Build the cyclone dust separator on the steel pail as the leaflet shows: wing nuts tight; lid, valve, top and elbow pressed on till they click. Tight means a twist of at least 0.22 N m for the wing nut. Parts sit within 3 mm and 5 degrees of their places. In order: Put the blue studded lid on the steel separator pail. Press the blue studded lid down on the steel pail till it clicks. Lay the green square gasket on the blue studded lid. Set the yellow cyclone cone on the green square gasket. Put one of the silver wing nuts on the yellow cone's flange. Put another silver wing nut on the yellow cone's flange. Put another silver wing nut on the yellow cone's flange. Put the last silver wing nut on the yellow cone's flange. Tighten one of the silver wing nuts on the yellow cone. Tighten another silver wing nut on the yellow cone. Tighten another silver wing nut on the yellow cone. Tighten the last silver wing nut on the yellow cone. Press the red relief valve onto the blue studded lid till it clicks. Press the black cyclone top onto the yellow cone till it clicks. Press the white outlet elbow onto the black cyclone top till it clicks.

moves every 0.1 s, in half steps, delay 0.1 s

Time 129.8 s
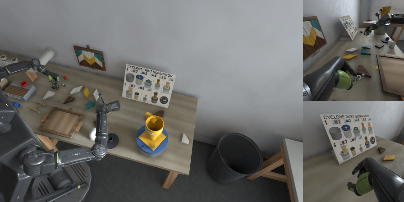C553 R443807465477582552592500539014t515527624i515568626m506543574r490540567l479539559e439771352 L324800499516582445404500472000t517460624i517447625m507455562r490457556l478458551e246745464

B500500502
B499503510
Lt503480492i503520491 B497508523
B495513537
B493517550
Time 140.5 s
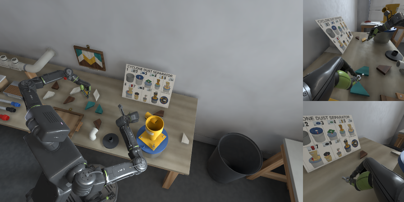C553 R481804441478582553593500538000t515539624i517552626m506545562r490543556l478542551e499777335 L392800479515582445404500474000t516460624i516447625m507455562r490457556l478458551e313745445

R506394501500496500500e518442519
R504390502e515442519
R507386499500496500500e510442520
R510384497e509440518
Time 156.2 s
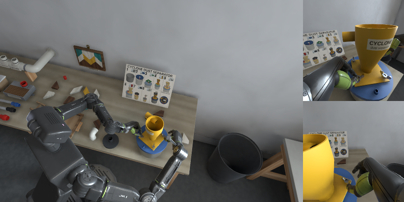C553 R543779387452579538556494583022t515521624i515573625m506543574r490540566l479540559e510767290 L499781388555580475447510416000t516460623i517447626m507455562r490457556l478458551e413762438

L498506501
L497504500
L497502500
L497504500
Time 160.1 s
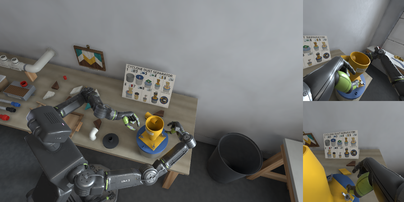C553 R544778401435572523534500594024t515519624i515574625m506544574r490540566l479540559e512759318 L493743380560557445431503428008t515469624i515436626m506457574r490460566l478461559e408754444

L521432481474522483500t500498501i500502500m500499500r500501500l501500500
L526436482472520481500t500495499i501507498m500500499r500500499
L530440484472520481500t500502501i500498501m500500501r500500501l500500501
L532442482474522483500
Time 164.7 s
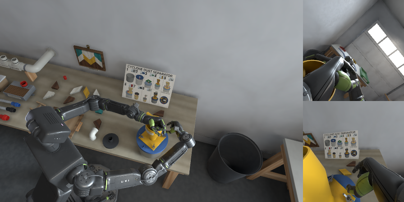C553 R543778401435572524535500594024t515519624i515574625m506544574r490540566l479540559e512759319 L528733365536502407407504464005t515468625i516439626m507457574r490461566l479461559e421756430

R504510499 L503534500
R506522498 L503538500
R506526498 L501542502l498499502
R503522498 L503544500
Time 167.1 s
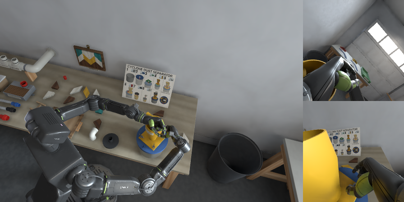C553 R536784396435572524534500594028t514515625i515574625m506544574r490540566l479540559e511767308 L528734365537505407407505463005t515468625i516439626m507457574r490460567l478462560e421756430

R501500524
R503500526t502506500
R509502524500500500500
R512502519t500505500
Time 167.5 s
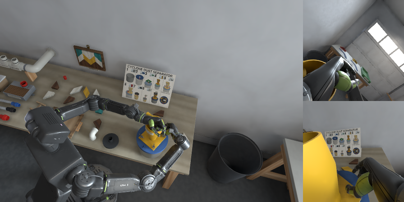C553 R536783401435572524534500594025t518519624i515574625m506544574r490540566l479540559e511766312 L528734365537505407407505463005t515468625i516439626m507457574r490460567l478462560e421756430

R516504510t498503500
R517502505
R517502502t498498500
R516500500t499497500
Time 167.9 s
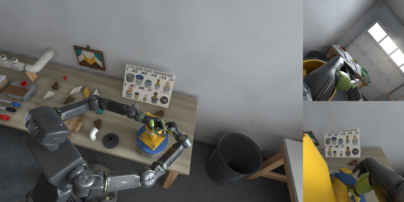C553 R539784403435572524534500594021t516523624i515574625m506544574r490540566l479540559e511763317 L528734365537504407407505463005t515468625i516439626m507457574r490460567l478462560e421756430

R511500501t499497500
hold
R504502502
R503500500
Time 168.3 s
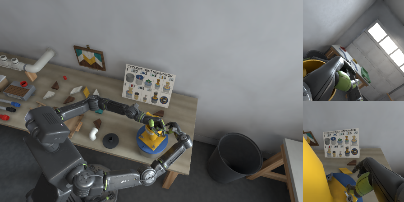C553 R541784403435572524534500594024t515520624i515574625m506544574r490540566l479540559e511762319 L528734365537505407407505463005t515468625i516439626m507457574r490460567l478462560e421756430

hold
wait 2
Ll498500501
R504502502
R507504502
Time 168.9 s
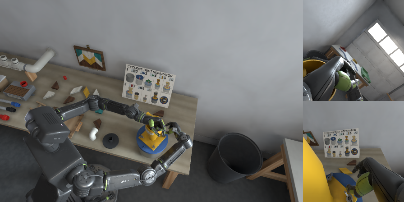C553 R541784402435572524534500594024t515520624i515574625m506544574r490540566l479540559e511762319 L528734365537505407407505463005t515468625i516439626m507457574r490460567l478462560e421756430

R505504503
hold
hold
R503500500
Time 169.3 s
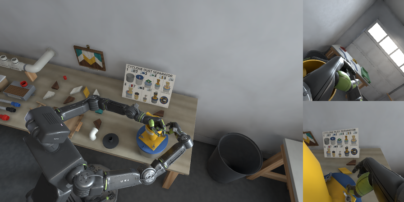C553 R542784403435572524534500594024t515520624i515574625m506544574r490540566l479540559e511761320 L528734365537504407407505463005t515468625i516439626m507457574r490460567l478462560e421756430

R509500498
R515502496
R515502493
R511500491
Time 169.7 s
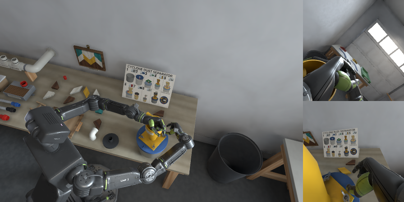C553 R544784402435572524534500594024t515520624i515574625m506544574r490540566l479540559e511760321 L528734365537504407407505463005t515468625i516439626m507457574r490460567l478462560e421756430

R509500488 Ll497499501
R508502484 Ll498499501
R508500481 Ll497499501
R508500478 Ll498500502
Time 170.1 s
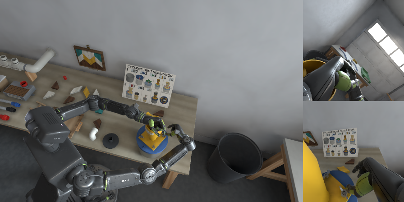C553 R545784399435572524534500594024t515520624i515574625m506544574r490540566l479540559e511760320 L528734365537504407407505463005t515468625i516439626m507457574r490460567l478461560e421756430

R505500478
R501500479
R498500484
R491500489
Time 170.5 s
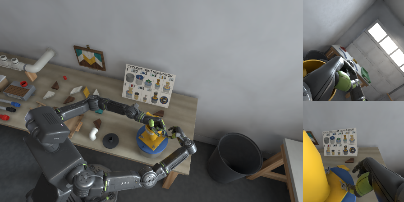C553 R546784394435572524535500594022t515522624i515574625m506544574r490540566l479540559e512761316 L528734365537505407407504463005t515468625i516439626m507457574r490460567l478462560e421756430

R486500496t500497500 Ll497499501
R486500498t500496501
R482502499t501495501
R479502499t502495501 Ll498499502
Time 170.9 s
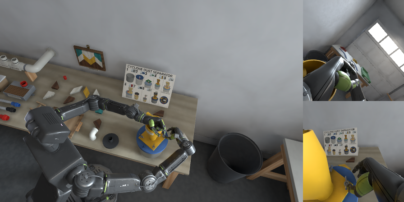C553 R543784393435572524535500594022t514522624i515574625m506544574r490540566l479540559e512763312 L528734365537505407407504463005t515468625i516439626m507457574r490460567l477462560e421756430

R481502502t502495501
R483500508t503496500
R486502511 Lr500500499
R488502514
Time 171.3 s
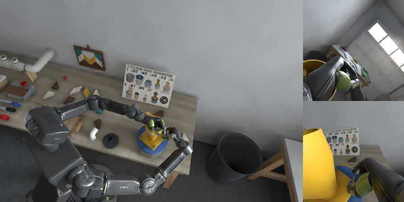C553 R539784393435572524534500594026t514517624i515574625m506544574r490540566l479540559e511766308 L528734365537505407407504463005t515468625i516439626m507457574r490460567l478461560e421756431

R491502517t503500500
R494502518 Ll498500502
R496502521t503502500
R499500521t503503500
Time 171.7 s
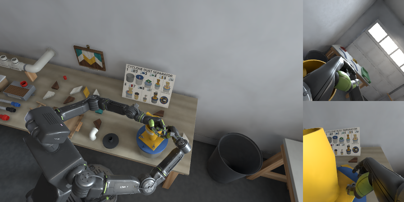C553 R538785395435572524534500594029t515515624i515574625m506544574r490540566l479540559e511767309 L528734365537505407407504463005t515468625i516439626m507457574r490460567l478462560e421756431

R501500524t503505500
R503500526t502506500
R504502528t502507500 Ll497499502
R509502524t501507500 Ll498499502
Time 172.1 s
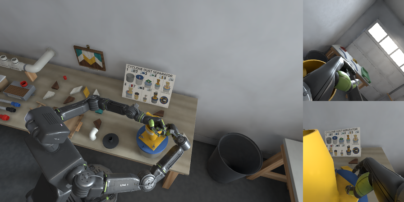C553 R537784400435572524534500594028t517516625i515574625m506544574r490540566l479540559e510766313 L528734365537505407407504463005t515468625i516439626m507457574r490460567l478462560e421756431

R512502516t499506500 Ll497499502
R516502510t498505500 Ll498499502
R518502506
R518502501t496503499
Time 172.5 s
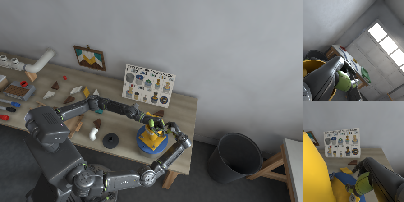C553 R540784403435572524534500594023t519521625i515574625m506544574r490540566l479540559e510764318 L528734365537505407407504463005t515468625i516439626m507457574r490460567l477462560e421756430

R519504498
R519504495t495499499
R518502494t495497500 L504546502l498499501
R515502490t496495500
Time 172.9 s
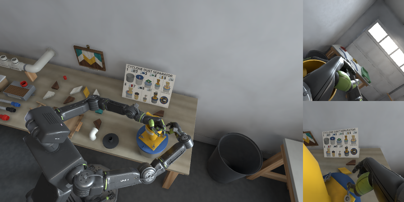C553 R543785402435572524535500594019t515524624i515574625m506544574r490540566l479540559e510761321 L528734365537505407407504463005t515468625i516439626m507457574r490460567l477462560e421756430

R513500490t499496501
R509500488t501496501
R506498485 Ll498500502
R504500482
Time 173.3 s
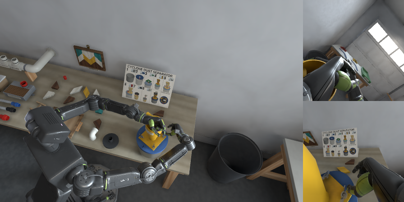C553 R545785400435572524534500594024t514519625i515574625m506544574r490540566l479540559e511760321 L528734365537505407407504463005t515468625i516439626m507457574r490460567l477461560e421756431

R505500478t501500500
R507500477
R504500479
R496500485
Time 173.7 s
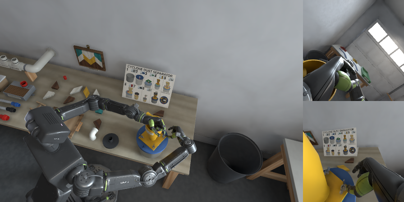C553 R546785395435572524535500594025t515519625i515574625m506544574r490540566l479540559e511761317 L528734365537505407407504463005t515468625i516439626m507457574r490460567l477462560e421756431

R491500489
R488500494e503508475
R486500498
R483500498
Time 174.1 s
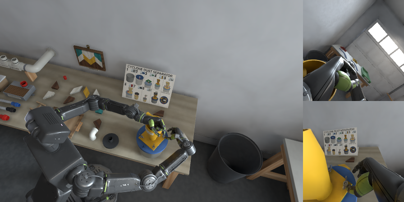C553 R544785393435572524535500594025t515519625i515574625m506544574r490540566l479540559e512763312 L528734365537505407407504463005t515468625i516439626m507457574r490460567l477462560e421756431

R483500501
R481500505
R482502506
R485502510t502498500 Ll498499501
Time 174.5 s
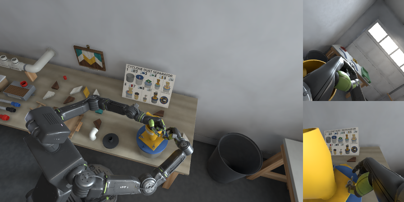C553 R540785393435572524534500594024t513520624i515574625m506544574r490540566l479540559e511765308 L528734365537505407407504463005t515468625i516439626m507457574r490460567l477462560e421756431

R488502514
R490502516t503499500
R492502519t504500500
R495502522t504501500
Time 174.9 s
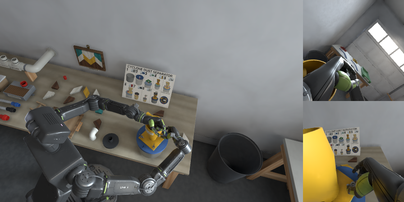C553 R538785395435572524534500594027t513517624i515574625m506544574r490540566l479540559e511767308 L528734365537505407407504463005t515468625i516439626m507457574r490460567l477461560e421756431

R497500522t504503500
R500500526
R503500526t503505500 L504548502
R504500525t502506500
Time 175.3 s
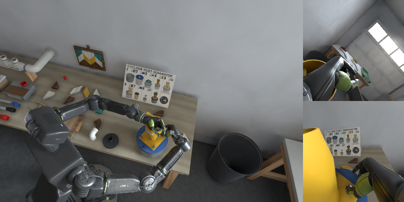C553 R537785399435572524534500594028t516515625i515574625m506544574r490540566l479540559e511766311 L528734365537505407407504463005t515468625i516439626m507457574r490460567l477461560e421756431

R507500522t500507500 Ll498500502
R512502519
R514502512t498506499
R517504505t497505499
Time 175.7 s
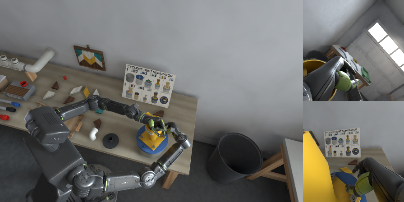C553 R539785403435572524534500594024t519520625i515574625m506544574r490540566l479540559e511764317 L528734365537505407407504463005t515468625i516439626m507457574r490460567l478462560e421756431

R518504501t496503499
R517502499t495501500
R513504497t494499500
R507502499t495497500 Ll498499502
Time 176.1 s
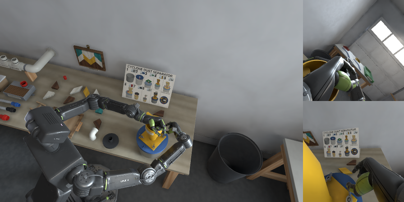C553 R542785403435572524535500594019t517525624i515574625m506544574r490540566l479540559e511762320 L529736366539509408408500461005t515468625i516439626m507457574r490460566l476462560e421754431

Rt495495500 L495538491
R503502500t496494501 L495540491l499499501
Rt497493501
Rt499492501 L495540491r501499501
